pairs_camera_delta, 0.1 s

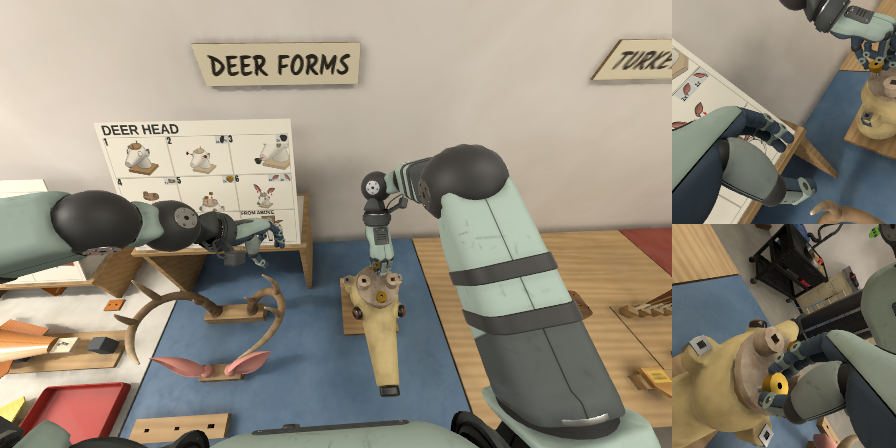R 108 104 579, -9 67 73, 19 73 -65, 18, tips 12 23 104, 20 53 105, 5 56 105, -8 36 47. L -137 62 478, 24 71 66, -38 69 -61, 41, tips 13 -13 105, 20 -66 105, 5 -66 105, -8 -34 55. Base. Head -3 48. Camera 751, 0 -66 -75

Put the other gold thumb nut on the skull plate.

R: position x=+0 y=+1 z=+1 grip=-15 thumb thumb_x=+2 thumb_y=+13 thumb_z=-3 index index_x=-1 index_y=-6 index_z=-2 middle middle_x=+0 middle_y=-8 middle_z=-3 ring ring_x=+0 ring_y=-1 ring_z=+0 | L: position x=+0 y=+0 z=+0 rotation rx=-0.1 ry=+0.0 rz=+0.0 thumb thumb_x=+0 thumb_y=+0 thumb_z=+0 index index_x=+0 index_y=+0 index_z=+0 middle middle_x=+0 middle_y=+0 middle_z=+0 ring ring_x=+0 ring_y=+0 ring_z=+0 | base forward=+0 left=+0 turn_left=+0.0
